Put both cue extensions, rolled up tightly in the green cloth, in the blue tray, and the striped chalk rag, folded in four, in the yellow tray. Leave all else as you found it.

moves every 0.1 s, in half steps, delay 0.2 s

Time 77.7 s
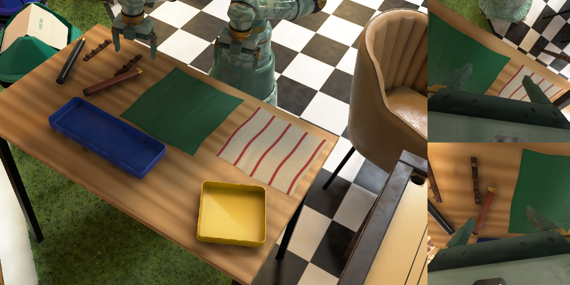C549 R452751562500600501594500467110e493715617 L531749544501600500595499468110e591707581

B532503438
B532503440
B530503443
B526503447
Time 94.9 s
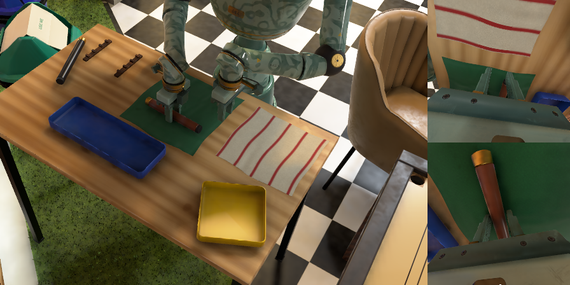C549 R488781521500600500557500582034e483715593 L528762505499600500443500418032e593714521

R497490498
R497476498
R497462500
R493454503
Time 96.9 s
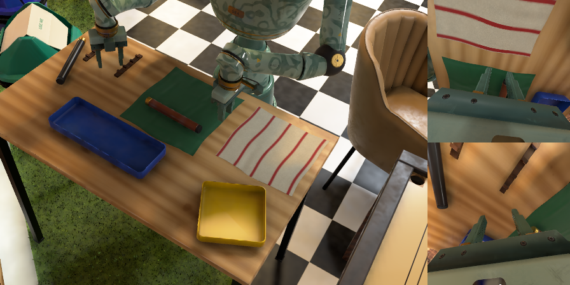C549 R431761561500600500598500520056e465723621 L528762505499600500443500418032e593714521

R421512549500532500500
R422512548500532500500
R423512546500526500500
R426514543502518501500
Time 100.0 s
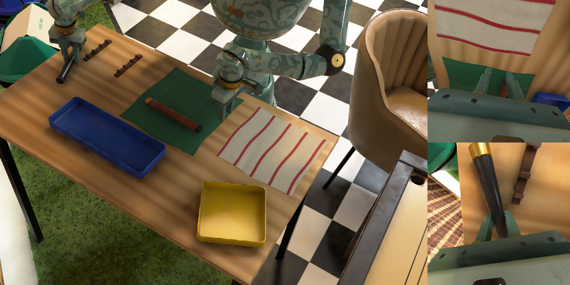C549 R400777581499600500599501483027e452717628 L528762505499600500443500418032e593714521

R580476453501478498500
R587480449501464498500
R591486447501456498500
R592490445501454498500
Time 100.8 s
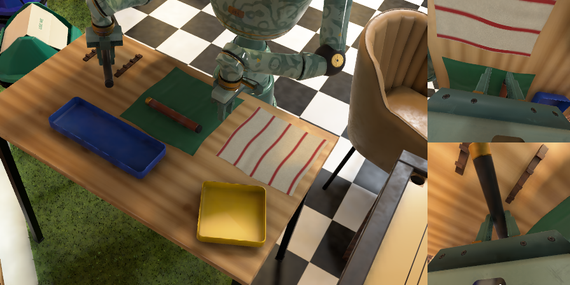C549 R437765562499600500596501528027e470725623 L528762505499600500443500418032e593714521

R591508447500456500500
R589510447500456500500
R586512451501458498500
R585514452500460497500
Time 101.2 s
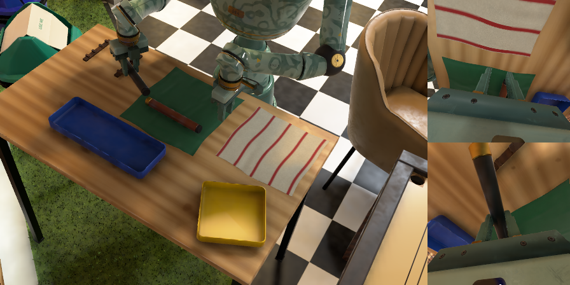C549 R457765551499600500582501558027e476726618 L528762505499600500443500418032e593714521

R580518453498464499500
R576522455498468499500
R569524461500480500500
R563524463
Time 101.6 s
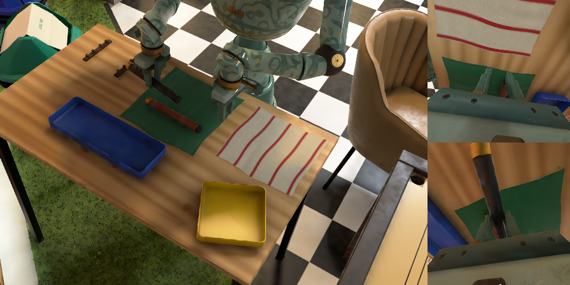C549 R475768541499600500562500578027e480724611 L528762505499600500443500418032e593714521

R556528469
R550530471498500499500
R538534478
R527534482
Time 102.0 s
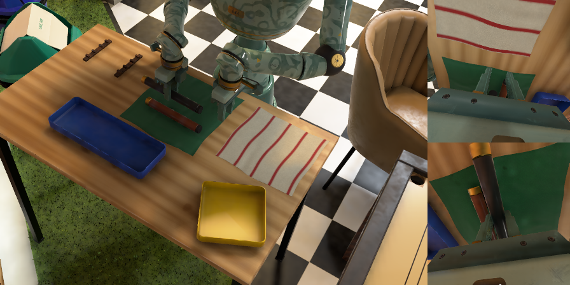C549 R489773534499600501557500582027e485723606 L528762505499600500443500418032e593714521

R515532489
R506528495
R501522498
R498514499500500500510
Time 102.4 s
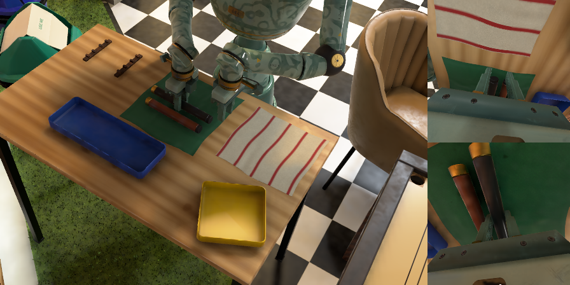C549 R494779530499600500557500582027e486721603 L528762505499600500443500418032e593714521

R496508499500500500507
hold
R497504500
hold
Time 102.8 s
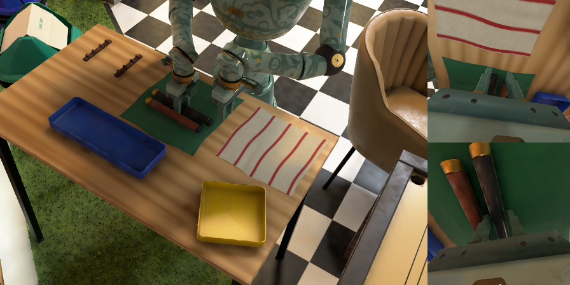C549 R494781530499600500557501582034e486721603 L528762505499600500443500418032e593714521

hold
hold
hold
hold
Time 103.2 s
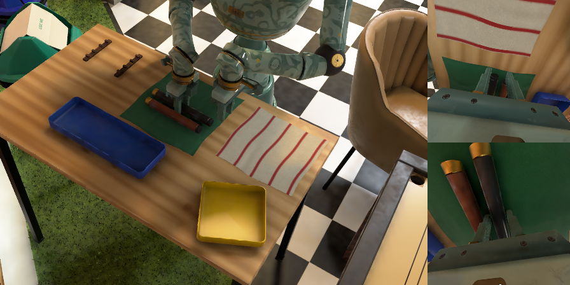C549 R494781530499600500557501582034e486721603 L528762505499600500443500418032e593714521

hold
R497490500 L474508489
R497476500 L452514478
R496462499 L438518473
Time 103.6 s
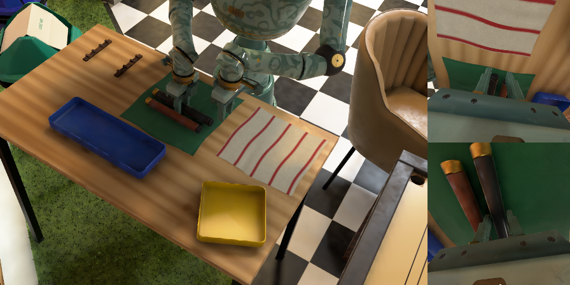C549 R495780530499600500557501582034e486722603 L527762505499600500443500418032e592714521

R490456497 L438518473
R459458488 L439518472
R425468479 L439520472
R400486471 L439522472498500499500
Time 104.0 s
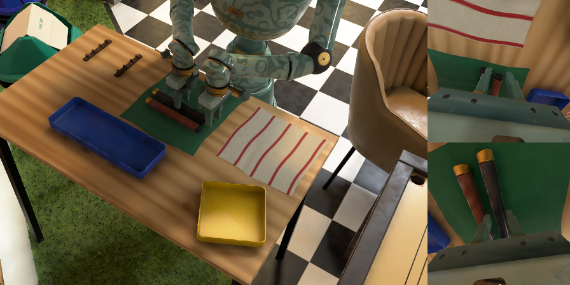C549 R493771530499600499557501582034e486721603 L516765500500600501443500418032e579712521

R391502470 L441524473
R394514469 L447526475
R400522471 L452528478
R415530474 L456532479
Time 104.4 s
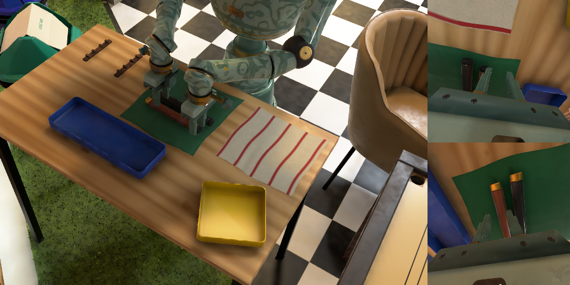C549 R473768524499600500558500582034e475714596 L505769495501600500442501418032e565707522

R432538479 L459534481
R460528487 L472524488
R486514492
hold
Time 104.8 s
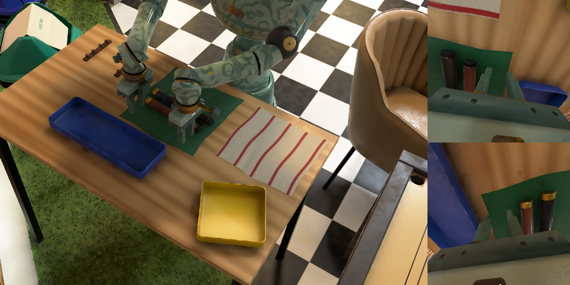C549 R457774520500600501558500582034e468706590 L498774491501600500442501418032e555702524

hold
hold
hold
hold
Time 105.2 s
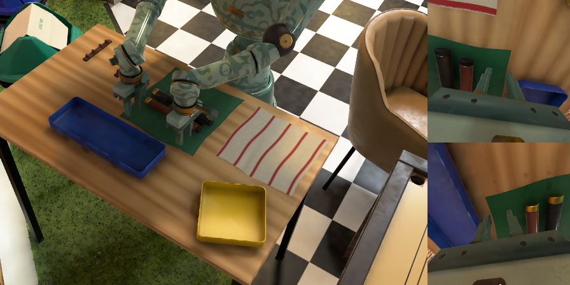C549 R457774520499600500558500582034e468706590 L497774491500600500442500418032e555702524

R496506495
hold
R495506497
hold
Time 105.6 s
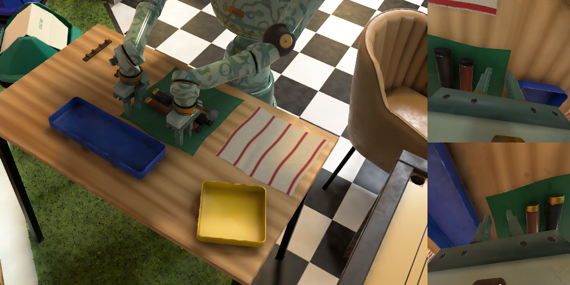C549 R457774520499600500558501582034e468706589 L497774491500600500443500418032e555702524

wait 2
Re512514501 L493504495e538524488
R497504498e510524503 Le542534486
Re509536504 Le544544482
Re509542504 L492504497e545548481
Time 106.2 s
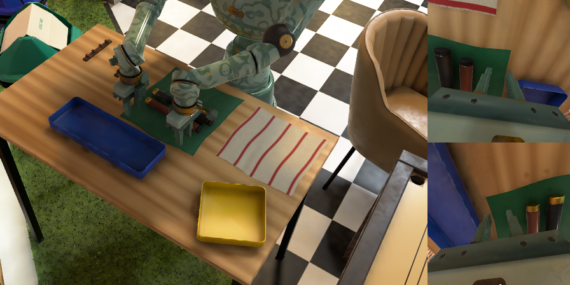C549 R456774520499600500558501582034e468708590 L498774491500600500443500418032e556704523

Re509548501 L494504498e544554480
R497504498e510550500 Le544556480
Re511554498 Le542558478
Re513554495 L495504497e539556479
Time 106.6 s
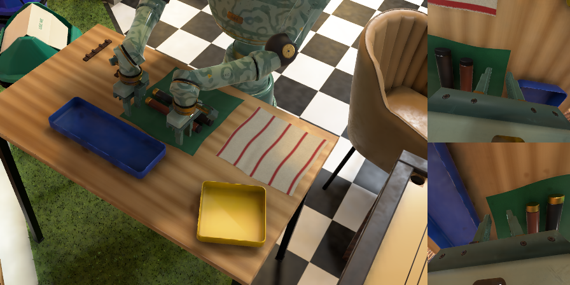C549 R457774520499600500558501582034e467717591 L497774491500600500443500418032e559712521

Re516552492 Le537556479
Re518550488 Le534552480
Re519546487 Le531550480
R496508499e519542487 L494506498e530544482
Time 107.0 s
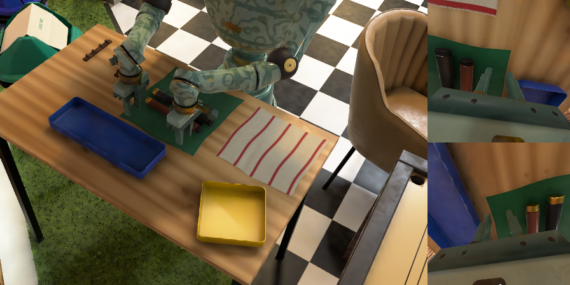C549 R456774520499600499558501582034e467728591 L498774491500600500443500418032e561722518

Re521534488 Le529538484
Re522526486 Le528530485
L497506498
Re520512489 Le527518490
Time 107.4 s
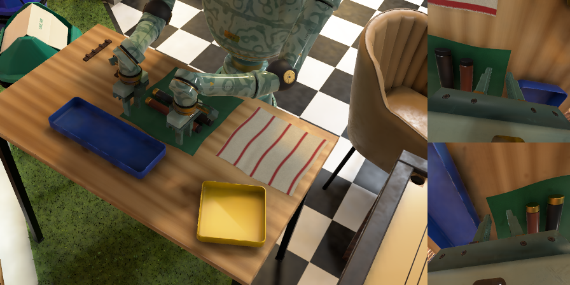C549 R456774520499600500558501582034e468735590 L497774491500600500443500418032e561728515

hold
L494508498
hold
R498508499
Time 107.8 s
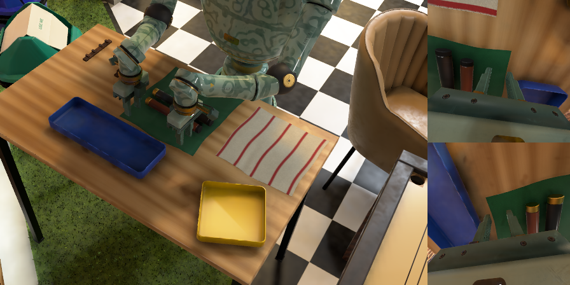C549 R456774520499600500558501582034e468736589 L498774491500600500443500418032e561729515

hold
R497518498 L496516499
R497536500501500498500 L498534503
R497546500 L498546503
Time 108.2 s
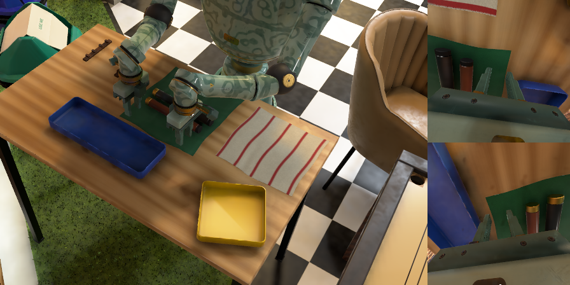C549 R456775520499600500557501582034e468736590 L497775491500600500443500418032e561729515

R498544499 L497544500502500501500
R498532496 L496532499
hold
R497516498501500498497
